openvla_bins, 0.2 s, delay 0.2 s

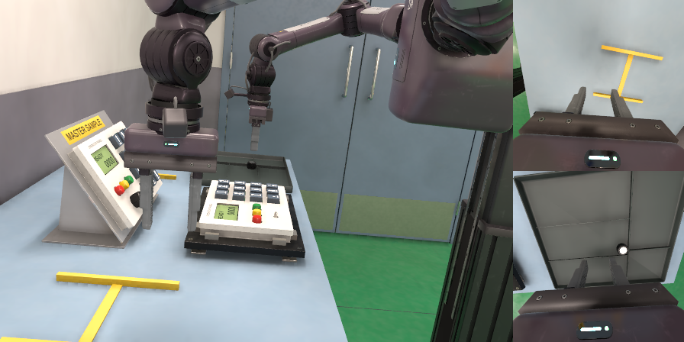R -7 -78 1313, -10 96 27, -1 -27 96, 40. L -113 63 574, -9 96 27, -99 -6 -12, 46. Base. Camera 378, 9 -96 -27

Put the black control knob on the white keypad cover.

127 135 145 128 128 128 94 128 128 128 128 128 128 107 128 128 128
